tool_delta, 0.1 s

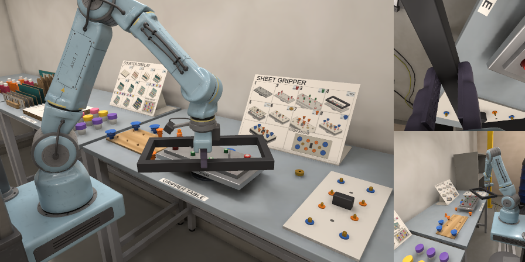R 5 358 708, 0 100 1, 4 -1 100, 19. Base. Camera 1370, -1 37 93, 100 4 0

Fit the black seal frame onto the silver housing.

R508541499499500517492
